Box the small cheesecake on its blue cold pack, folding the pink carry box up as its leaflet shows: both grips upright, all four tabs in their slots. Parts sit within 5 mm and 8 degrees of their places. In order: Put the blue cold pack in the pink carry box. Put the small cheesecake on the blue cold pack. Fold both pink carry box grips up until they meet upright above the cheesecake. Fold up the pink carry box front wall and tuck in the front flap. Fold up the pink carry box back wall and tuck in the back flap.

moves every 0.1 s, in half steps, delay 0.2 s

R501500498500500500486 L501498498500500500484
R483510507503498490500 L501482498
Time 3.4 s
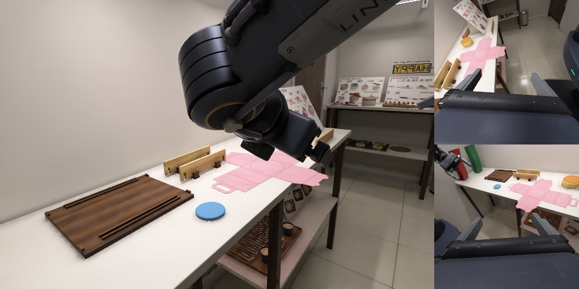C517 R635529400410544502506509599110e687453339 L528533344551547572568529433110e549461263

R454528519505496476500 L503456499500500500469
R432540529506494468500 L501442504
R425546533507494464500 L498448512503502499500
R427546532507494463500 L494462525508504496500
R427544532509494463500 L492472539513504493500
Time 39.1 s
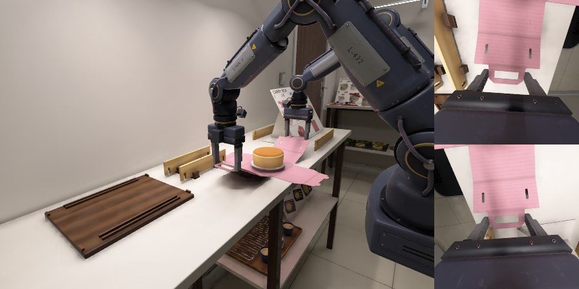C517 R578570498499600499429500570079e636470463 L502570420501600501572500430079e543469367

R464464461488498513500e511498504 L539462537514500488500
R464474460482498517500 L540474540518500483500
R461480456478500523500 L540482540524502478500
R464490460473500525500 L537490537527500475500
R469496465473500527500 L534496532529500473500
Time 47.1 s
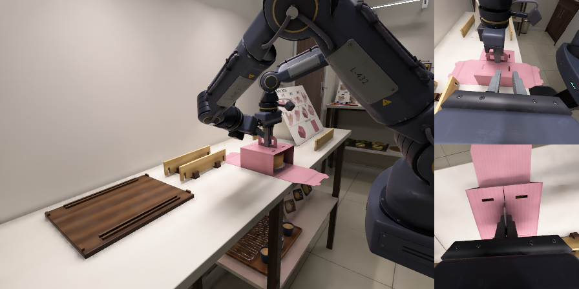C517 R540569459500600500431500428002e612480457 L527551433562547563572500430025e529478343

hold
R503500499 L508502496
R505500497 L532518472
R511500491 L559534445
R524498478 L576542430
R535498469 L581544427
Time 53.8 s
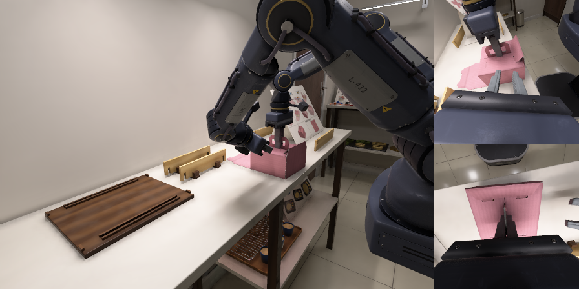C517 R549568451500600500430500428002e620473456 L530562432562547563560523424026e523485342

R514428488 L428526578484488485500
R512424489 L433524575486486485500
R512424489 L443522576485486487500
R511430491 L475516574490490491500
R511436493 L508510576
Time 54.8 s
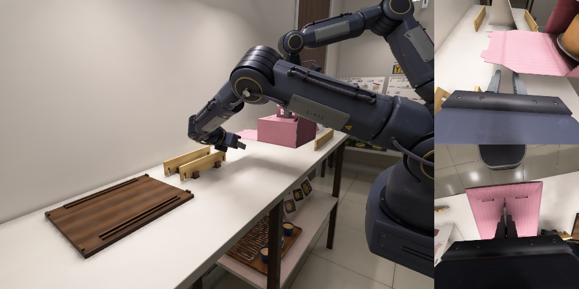C517 R554541447500600500430500428002e630465450 L518571469562547563572499430026e518505373

hold
R503520499 L505496506499498497500
R502542501 L505496512495496494500
R501558503 L503496511488492490500
R499556502 L498496508484488485500
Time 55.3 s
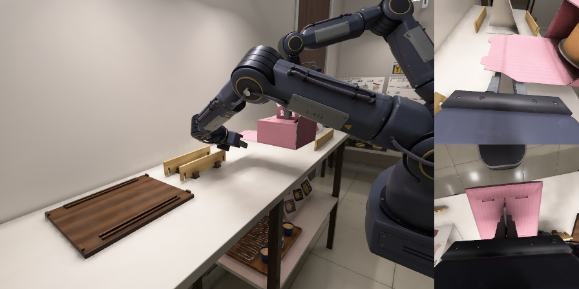C517 R554545447500600500430500428002e629465451 L518571470562547563573497431026e518505374

R497558501 L496492505483486482500
R496556505 L494490505481484479500
R493548508 L495480503479484479500
R492542512 L497472501479484479500
R488536513 L503468497479484479500
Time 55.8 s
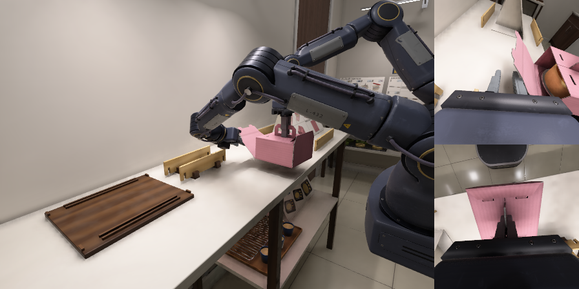C517 R552560448500600500430500428002e624469453 L517569472562547564578474443026e519505377

R486528517 L507470492479484479500
R485520516 L515478484481486481500
R485514516e481522515 L522484477482488484500
R488510513 L529490473489492488500
R491506510 L532494470
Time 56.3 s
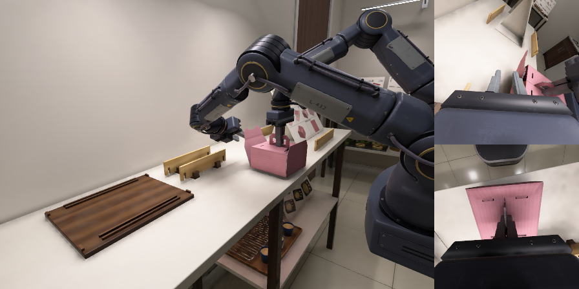C517 R548568452500600500430500428002e618474456 L519562469561547563578452460026e522498375

R496504505 L533498468
L532498470
L530500472
L531502474e498490479
L522510484
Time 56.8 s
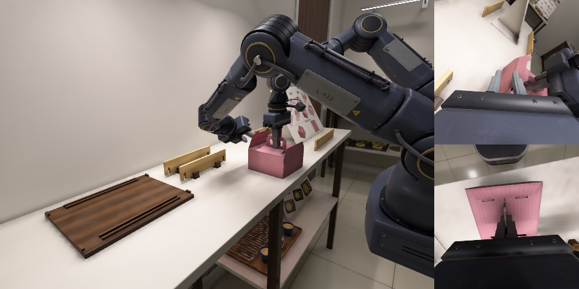C517 R547570453500600500431500428002e617475456 L526562462561547564578449463025e523491368

L506522495
L491520510
L482514517
L485514514
L494516506
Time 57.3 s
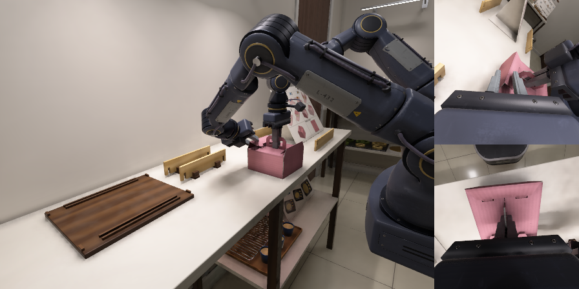C517 R547570453500600500431500428002e617476457 L526565462562546564577449462026e522493368

L503514499
L509516492
L514508490
L519508485499500502497
L521510481499500502508
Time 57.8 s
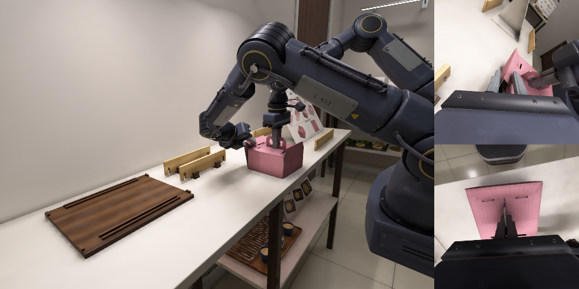C517 R547570454500600500431500428002e617476457 L525567462562546564577449462027e521495369

L521512481
L514510490
hold
L508504496498502499500
hold
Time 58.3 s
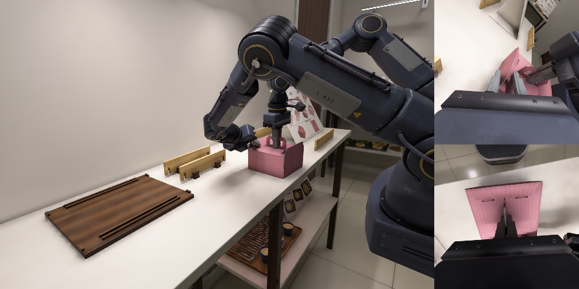C517 R547570453500600500431500428002e617476457 L528568459561547564578450462026e521493366

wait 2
R502498501500502500528 L501496503498500499515
L496490505498500499510
L488482498
L482480484502502501500
R503496499 L470468468508506507500
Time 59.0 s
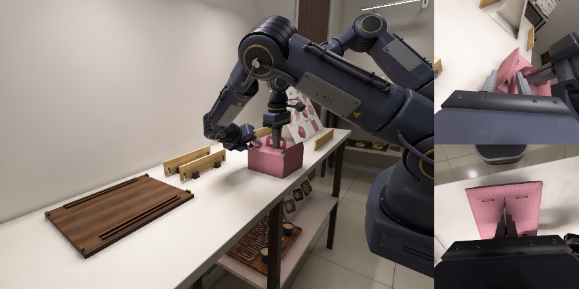C517 R547570454500600500430500428002e617476457 L528567460561547563578449462040e522493367

R503490499 L462458455512510514500
R503466499 L464456447514514521500
R503442499 L472462443513516525500
R506428500 L479468439511518526500
R516430503499500502500 L484474438508520528500
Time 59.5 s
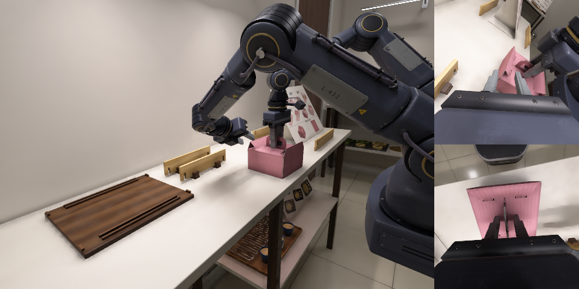C517 R547565454500600500430500428030e619474456 L519559450561549563579462452036e523487358

R541440511491500508500 L486476439508520530500
R568456517483500516500 L486476439509518530500
R585468522479500519500 L487476440509518530500
R590470522479500521500 L488478444508518528500
R592472522479500521500 L489484455504514520500
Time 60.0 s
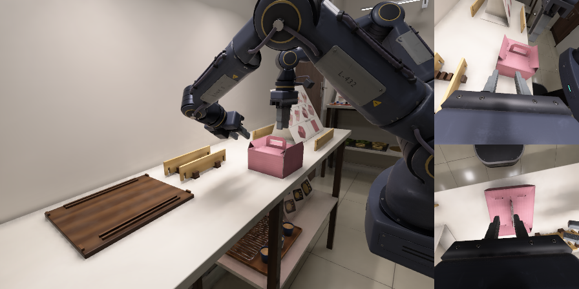C517 R556550456493599492431489429030e638465458 L514552434557559558577487437036e528479348

R587472523479500519500 L494490471502510513500
R557482513488500511500
hold
R501500498
L501498498
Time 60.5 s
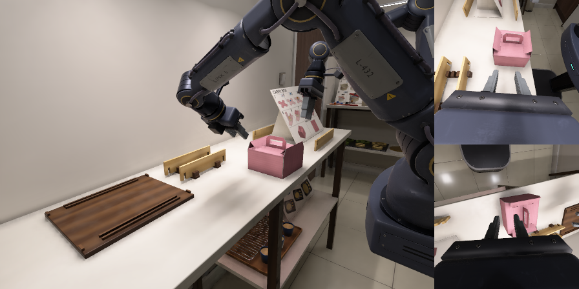C517 R575544461478595478434469432030e659461457 L512550426553564555572500430036e531476345

hold
hold
hold
L504498499
hold
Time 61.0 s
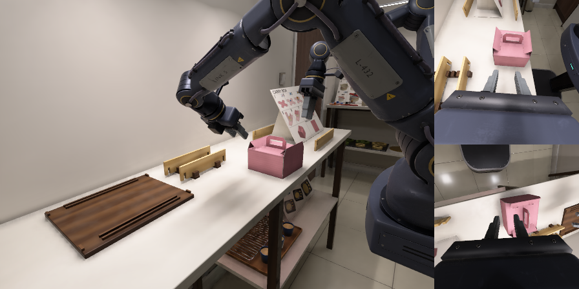C517 R575545461479595478434469432030e659461457 L512550426554564555572500430036e531476345

hold
L500498500
hold
hold
L503498499
hold
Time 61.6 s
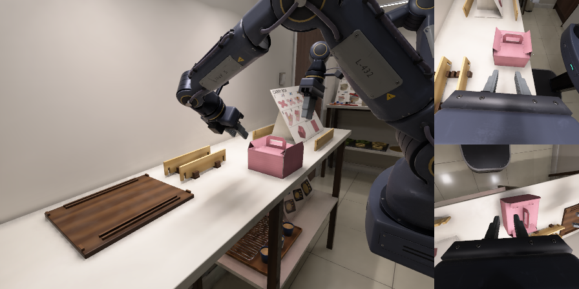C517 R575545461479595478434469432030e659461457 L512549426554564555572500430036e531476345

hold
hold
hold
hold
hold
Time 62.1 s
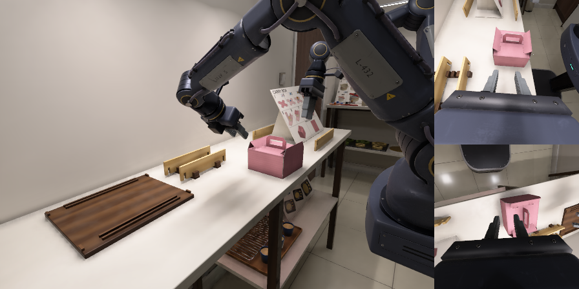C517 R575545461479595478434469432030e659461457 L512549426554564555572500430036e531476345

hold
hold
hold
hold
hold
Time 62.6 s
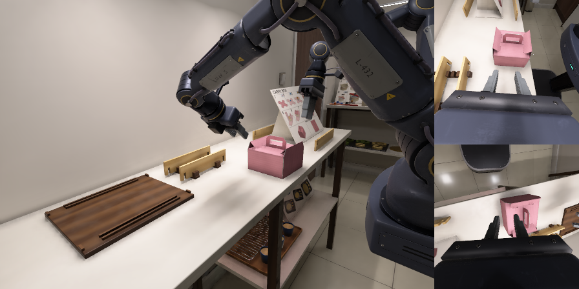C517 R575545461479595478434469432030e659461457 L512549426554564555572500430036e531476345

done
